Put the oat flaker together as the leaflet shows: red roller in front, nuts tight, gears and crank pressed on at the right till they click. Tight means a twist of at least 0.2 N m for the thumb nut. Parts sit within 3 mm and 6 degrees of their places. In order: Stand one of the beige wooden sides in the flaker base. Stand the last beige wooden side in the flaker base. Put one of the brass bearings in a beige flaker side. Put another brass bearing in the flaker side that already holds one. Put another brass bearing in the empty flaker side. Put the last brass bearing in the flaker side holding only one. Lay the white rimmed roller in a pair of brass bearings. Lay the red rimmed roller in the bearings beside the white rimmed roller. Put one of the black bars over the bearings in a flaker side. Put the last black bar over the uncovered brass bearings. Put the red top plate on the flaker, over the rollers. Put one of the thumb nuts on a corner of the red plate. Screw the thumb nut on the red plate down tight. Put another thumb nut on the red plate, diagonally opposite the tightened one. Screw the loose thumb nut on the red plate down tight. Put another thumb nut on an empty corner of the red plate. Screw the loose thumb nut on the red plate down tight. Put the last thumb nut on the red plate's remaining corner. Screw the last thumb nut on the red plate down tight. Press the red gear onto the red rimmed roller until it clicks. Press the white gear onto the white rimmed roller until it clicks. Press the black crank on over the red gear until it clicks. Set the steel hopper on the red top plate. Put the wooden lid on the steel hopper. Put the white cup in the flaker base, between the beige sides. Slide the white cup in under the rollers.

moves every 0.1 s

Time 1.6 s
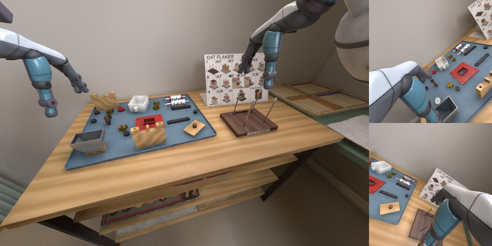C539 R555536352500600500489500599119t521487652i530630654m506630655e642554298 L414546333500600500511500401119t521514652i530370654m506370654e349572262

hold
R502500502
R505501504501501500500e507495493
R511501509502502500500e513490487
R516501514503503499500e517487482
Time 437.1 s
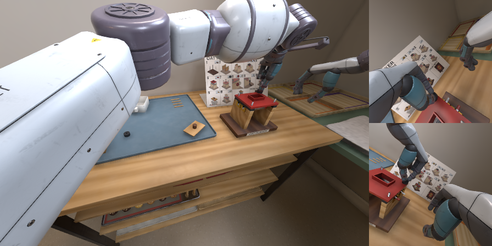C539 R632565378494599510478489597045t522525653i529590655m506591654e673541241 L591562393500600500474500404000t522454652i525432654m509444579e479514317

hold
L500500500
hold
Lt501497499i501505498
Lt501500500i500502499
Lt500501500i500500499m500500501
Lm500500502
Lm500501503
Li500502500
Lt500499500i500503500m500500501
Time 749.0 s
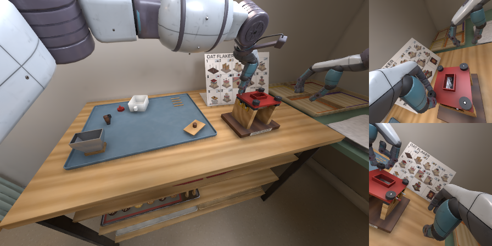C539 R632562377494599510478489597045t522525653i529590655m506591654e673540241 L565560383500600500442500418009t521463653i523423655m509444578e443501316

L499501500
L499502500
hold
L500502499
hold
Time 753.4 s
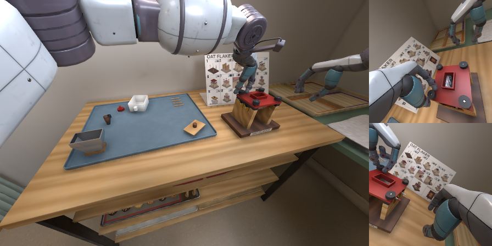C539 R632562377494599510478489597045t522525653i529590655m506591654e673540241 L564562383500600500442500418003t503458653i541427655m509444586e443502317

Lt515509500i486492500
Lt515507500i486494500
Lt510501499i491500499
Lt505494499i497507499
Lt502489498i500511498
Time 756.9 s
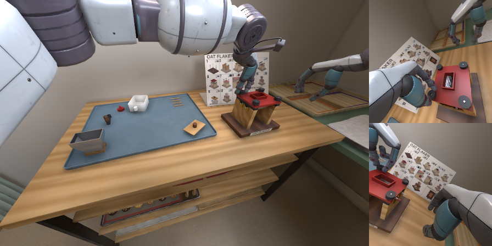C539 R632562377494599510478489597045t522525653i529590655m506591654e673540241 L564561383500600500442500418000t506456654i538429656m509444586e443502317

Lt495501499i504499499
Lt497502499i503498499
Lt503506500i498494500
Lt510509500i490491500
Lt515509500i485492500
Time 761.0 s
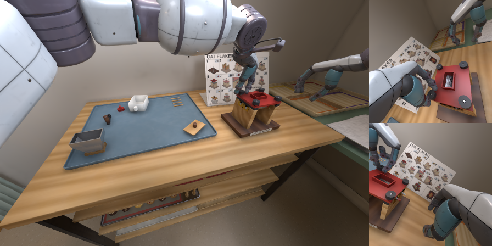C539 R632562377494599510478489597045t522525653i529590655m506591654e673540241 L564562383500600500442500418001t503457653i541428655m509444586e442502317

Lt504507500i496494500
L500500500t512509500i489491500
Lt516509500i485492500
Lt513504500i488497500
Lt508498499i494503499
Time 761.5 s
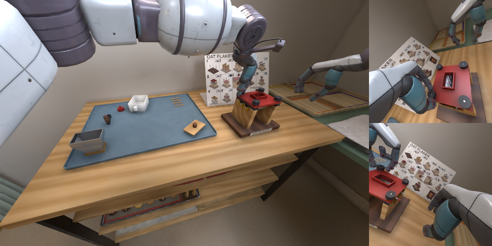C539 R632562377494599510478489597045t522525653i529590655m506591654e673540241 L564562383500600500442500418014t520466654i525419655m509444586e443502317

Lt503491498i498509498
Lt502489498i500511498
Lt499490498i501510498
Lt498490498i502510498
Lt497490498i504510498
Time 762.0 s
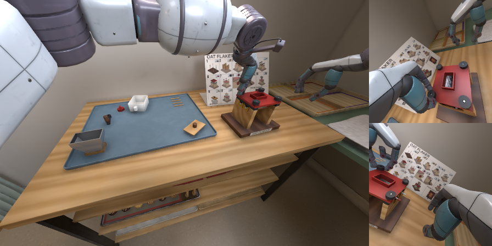C539 R632562377494599510478489597045t522525653i529590655m506591654e673540241 L564562383500600500442500418010t520463653i524423655m509444586e443503317

Lt496489498i505510498
Lt495488498i506511497
Lt495487498i506512497
Lt496486498i505513497
Lt498486499i503513498
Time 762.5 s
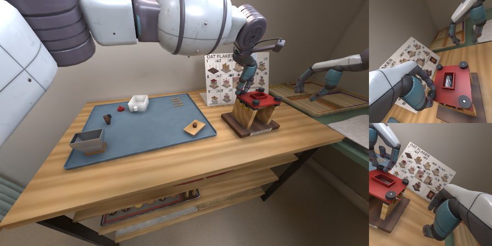C539 R632562377494599510478489597045t522525653i529590655m506591654e673540241 L564562383500600500442500418004t510459653i536427655m509444586e443502317

Lt500487499i500512498
Lt496497500i502503500
Lt495500499i504500499
Lt496502500i503498499
Lt501505500i499495499
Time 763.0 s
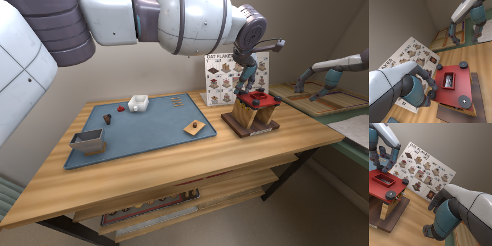C539 R632562377494599510478489597045t522525653i529590655m506591654e673540241 L564562383500600500442500418001t503458653i541428655m509444586e443502317

Lt509509500i492491500
Lt515509500i486491500
Lt515507499i486494500
Lt510501500i491501500
Lt505494499i497507499
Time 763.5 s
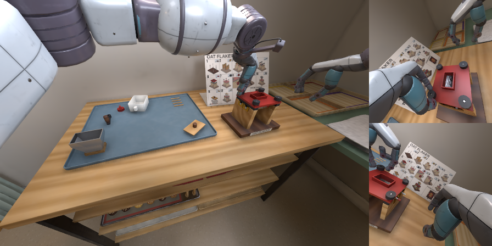C539 R632562377494599510478489597045t522525653i529590655m506591654e673540241 L564562383500600500442500418015t520466653i524419655m509444586e443502317

Lt502489498i500511498
Lt499489498i501511498
Li502510498
Lt497490498i503510498
Lt497489498i505510497
Lt495488498i505511497
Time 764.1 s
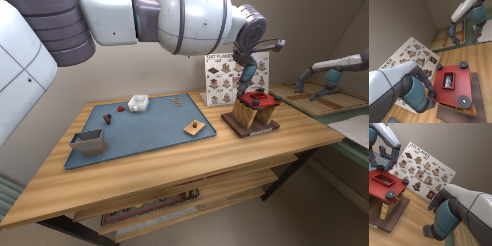C539 R632562377494599510478489597045t522525653i529590655m506591654e673540241 L564562383500600500442500418009t518463653i527423655m509444586e443502317

Lt495487498i506512497
Lt496486498i505513497
Lt497486498
Lt499486499i501513498
Lt496496500i503504500
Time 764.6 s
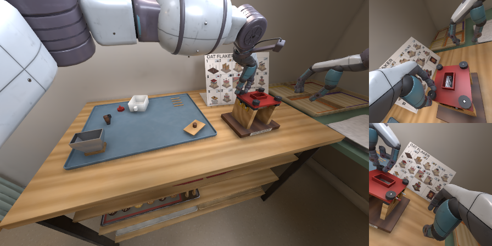C539 R632562377494599510478489597045t522525653i529590655m506591654e673540241 L564562383500600500442500418001t507457654i537428656m509444586e443502317

Lt495499500i504501500
Lt496501499i504499499
Lt499504500i501497500
Lt506508500i495493500
Lt513510500i488491500
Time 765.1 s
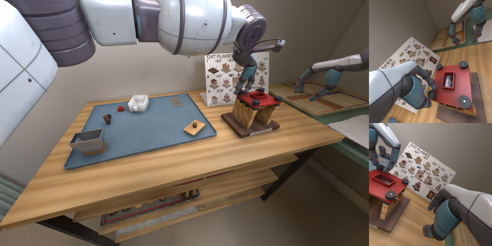C539 R632562377494599510478489597045t522525653i529590655m506591654e673540241 L564562383500600500442500418007t507461653i537424655m509444586e443502317

Lt516508500i485492500
Lt512503499i489498499
Lt507496499i495505499
Lt503490498i499510498
Lt501489499i500511499
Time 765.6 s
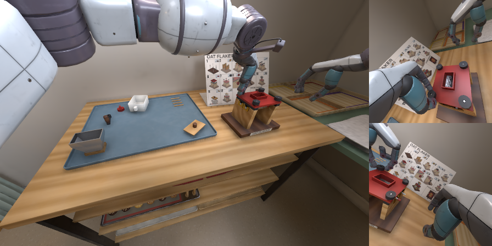C539 R632562377494599510478489597045t522525653i529590655m506591654e673540241 L564562383500600500442500418010t521464653i524422655m509444586e443502317

Lt499490499i501510498
Lt498490499i503509498
Lt497490498i505510497
Lt495489498i505510497
Lt495488498i505511497
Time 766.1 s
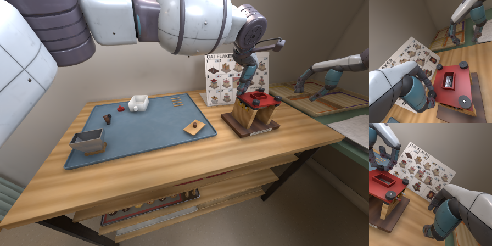C539 R632562377494599510478489597045t522525653i529590655m506591654e673540241 L564562383500600500442500418008t516462654i529423655m509444586e443502317

L500501500t495487498i505512497
Lt497486498i504513497
Lt498486498i502513497
hold
Lt496498500i503502500
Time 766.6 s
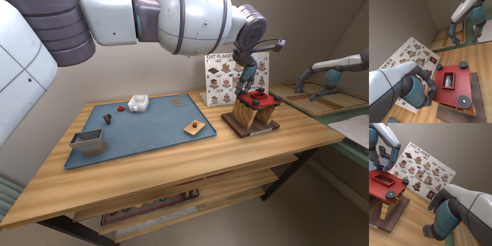C539 R632562377494599510478489597045t522525653i529590655m506591654e673540241 L564562383500600500442500418000t506456653i537428655m509444586e443502317

Lt495501500i505500500
Lt497502500i503498500
Lt503506500i498494500
Lt510509500i490491500
Lt516509500i486492500
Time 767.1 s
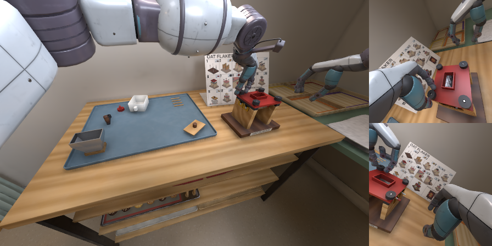C539 R632562377494599510478489597045t522525653i529590655m506591654e673540241 L564562383500600500442500418010t510463653i534421655m509444586e442503317

Lt514505500i487496500
Lt509499499i493502499
Lt504493499i497508499
Lt502489498i500511498
Lt499490498i501510498
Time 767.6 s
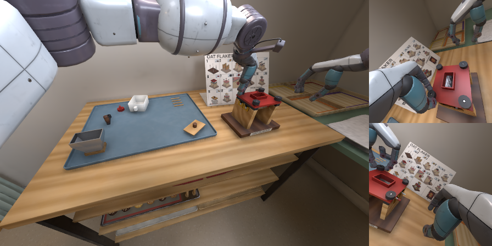C539 R632562377494599510478489597045t522525653i529590655m506591654e673540241 L564562383500600500442500418010t521463653i524422655m509444586e442503317

Li502510498
Lt497490498i503510498
Lt496489498i505510497
Lt495488498i506511497
Lt495487498i506512497
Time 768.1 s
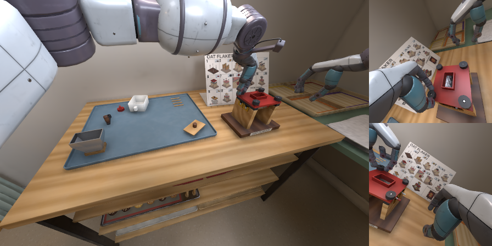C539 R632562377494599510478489597045t522525653i529590655m506591654e673540241 L564562383500600500442500418008t515462653i530423655m509444586e443502317

Lt496486498i505513497
Lt498486499i503513498
Lt500487499i501513498
Lt496496500i502503500
Lt495499499i504500499
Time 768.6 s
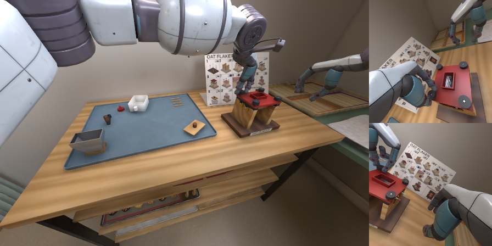C539 R632562377494599510478489597045t522525653i529590655m506591654e673540241 L564562383500600500442500418000t506456654i539429656m509444586e442502317

Lt496501499i504498499
Lt500505500i500496500
Lt507509500i493492500
Lt514510500i486491500
Lt515507500i485493500
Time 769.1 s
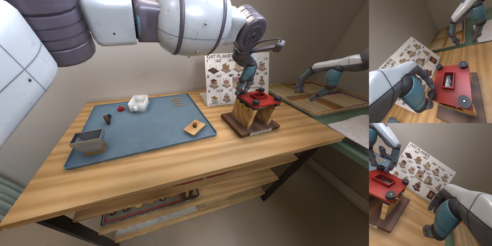C539 R632562377494599510478489597045t522525653i529590655m506591654e673540241 L564562383500600500442500418013t513465653i531420655m509444586e442503317

Lt511502500i490499500
Lt506495499i496506499
Lt503489498i500511498
Lt499489498i501511498
hold
Lt498490499i503510498
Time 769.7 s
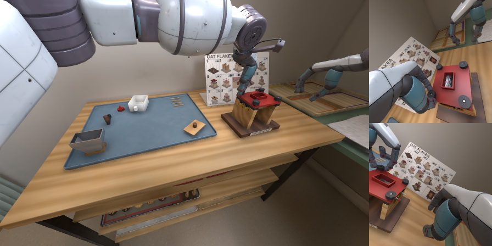C539 R632562377494599510478489597045t522525653i529590655m506591654e673540241 L564562383500600500442500418010t520463653i524422655m509444586e442503317

Lt497490498i504510497
Lt496489498i506511497
Lt495488498i506512497
Lt495486498i505513497
Lt496486498i503513497
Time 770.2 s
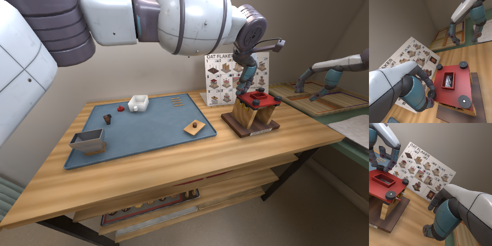C539 R632562377494599510478489597045t522525653i529590655m506591654e673540241 L564562383500600500442500418006t512461653i533425655m509444586e443502317

Lt499486498i502513497
Lt497495500i503504500
Lt496499500i503501500
Lt496501500i504499500
Lt498503500i502497499
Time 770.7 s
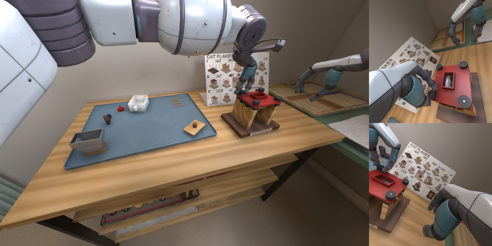C539 R632562377494599510478489597045t522525653i529590655m506591654e673540241 L564562383500600500442500418000t504457653i540428655m509444586e442502317

Lt504507500i496494500
Lt512509500i489491500
Lt516508500i485492500
Lt513504500i488497500
Lt507498499i493503499
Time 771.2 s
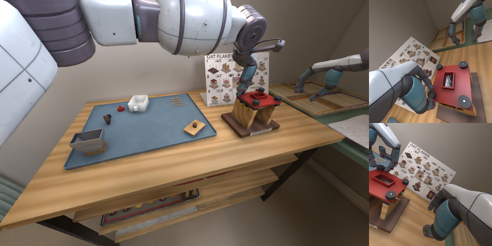C539 R632562377494599510478489597045t522525653i529590655m506591654e673540241 L564562383500600500442500418015t519466653i526418655m509444586e443503317

Lt503492499i498509499
Lt501489498i500511498
Lt499490498i501510498
Lt498490498i502510498
Lt497490498i504510497
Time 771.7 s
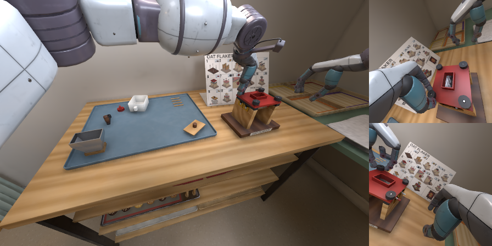C539 R632562377494599510478489597045t522525653i529590655m506591654e673540241 L564562383500600500442500418010t520463653i524422655m509444586e442503317

Lt496489498i506510497
Lt495488498i506511497
Lt495487498i505512497
Lt496486499i504513498
Lt498486499i503513498
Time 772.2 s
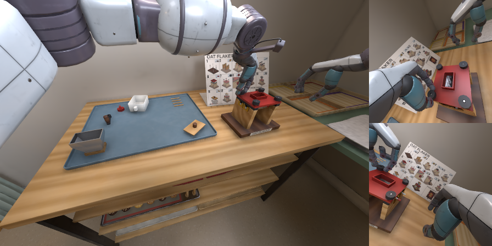C539 R632562377494599510478489597045t522525653i529590655m506591654e673540241 L564562383500600500442500418005t511460653i534425655m509444586e443502317

Li501513497
L500501500t496497499i503503499
Lt495500499i504500499
Lt496502500i503498500
Lt502506500i499495500
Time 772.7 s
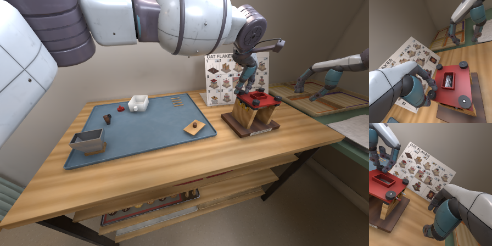C539 R632562377494599510478489597045t522525653i529590655m506591654e673540241 L564562383500600500442500418000t503457653i541428655m509444586e442503317

Lt509509500i492492500
Lt515509500i486492500
Lt514507500i486494500
Lt509500499i491500499
Lt505493499i497507499
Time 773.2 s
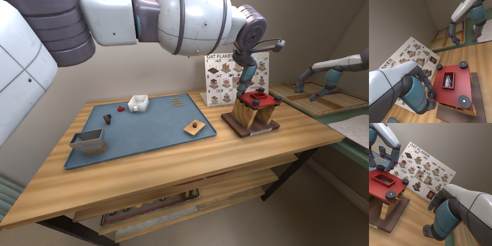C539 R632562377494599510478489597045t522525653i529590655m506591654e673540241 L564562383500600500442500418015t520466653i525419655m509444586e443503317

Lt503489498i500511498
Lt500490498i501511498
Lt499491498i502510498
Lt498490498i503510498
Lt497489499i505510498
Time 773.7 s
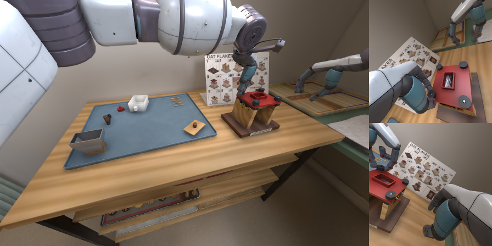C539 R632562377494599510478489597045t522525653i529590655m506591654e673540241 L564562383500600500442500418010t520463653i525423655m509444586e442503317

Lt495488498i505511497
Lt495487498i506512497
Lt496486498i505513497
Lt497486498i503513497
Li501513497
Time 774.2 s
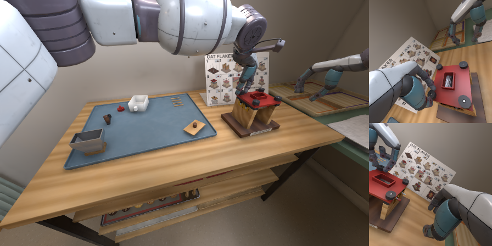C539 R632562377494599510478489597045t522525653i529590655m506591654e673540241 L564562383500600500442500418003t509459653i536427655m509444586e443502317

Lt497496500i503504500
Lt496499500i504501500
Lt495501500i504499500
Lt499503500i501496500
Lt505507500i494492500
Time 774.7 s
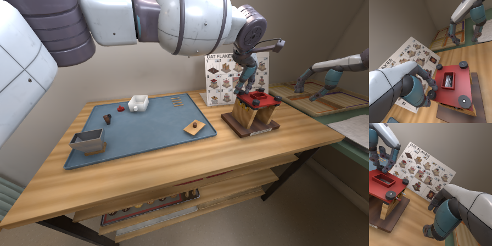C539 R632562377494599510478489597045t522525653i529590655m506591654e673540241 L564562383500600500442500418002t503458653i541428655m509444586e443503317

Lt513509500i487491500
Lt516508500i485493500
Lt512503499i489498499
Lt507497499i495505499
Lt503491498i499510498
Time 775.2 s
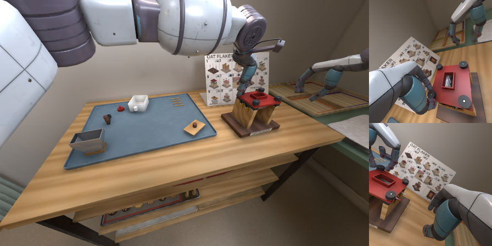C539 R632562377494599510478489597045t522525653i529590655m506591654e673540241 L564562383500600500442500418013t521465653i524420655m509444586e443503317

Lt502489498i501511498
Lt499490499
Lt498490499i503510498
Lt497490499i504510498
Lt495489498i505511498
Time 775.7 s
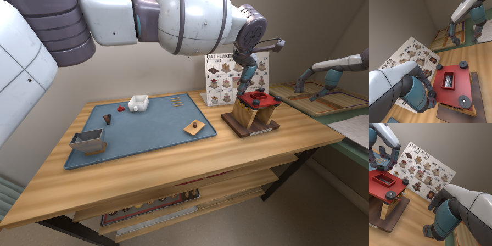C539 R632562377494599510478489597045t522525653i529590655m506591654e673540241 L564562383500600500442500418009t519463654i526422655m509444586e443503317

Lt495488498i505512497
Lt495487498i505513497
Lt497486498i505513497
Lt499486498i503513497
L500501500t500487498i500512497
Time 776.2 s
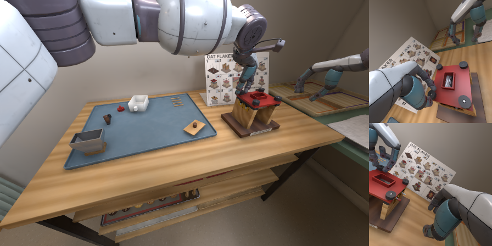C539 R632562377494599510478489597045t522525653i529590655m506591654e673540241 L564562383500600500442500418002t508458653i537428655m509444586e443502317

Lt496498500i503502500
Lt495501500i504499500
Lt497503500i503498499
Lt503506500i497494500
Lt510509500i490491500
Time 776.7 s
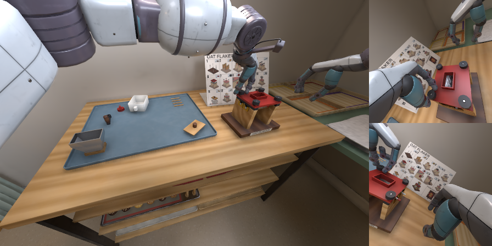C539 R632562377494599510478489597045t522525653i529590655m506591654e673540241 L564562383500600500442500418003t504459653i540427655m509444586e442503317

Lt515509500i485491500
Lt514505500i487496500
Lt509499499i493502499
Lt505492499i498508499
Lt502489498i500511498
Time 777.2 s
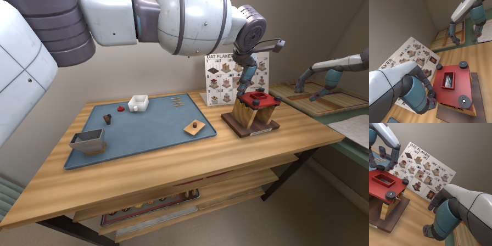C539 R632562377494599510478489597045t522525653i529590655m506591654e673540241 L564562383500600500442500418012t521464653i524421655m509444586e442503317

Lt499490498i501510498
Li502510498
Lt497490498i503510498
Lt496489498i505510497
Lt495488498i506511497
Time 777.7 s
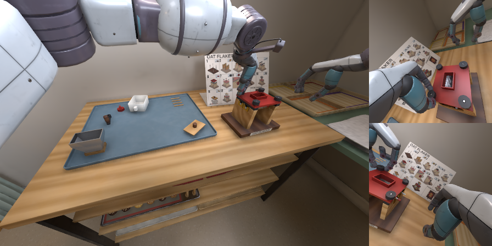C539 R632562377494599510478489597045t522525653i529590655m506591654e673540241 L564562383500600500442500418010t518463653i526423655m509444586e442503317

Lt495487498i506512497
Lt496486498i505513497
Lt498486499i503513498
Lt500487499i501513498
Lt496497500i502503500
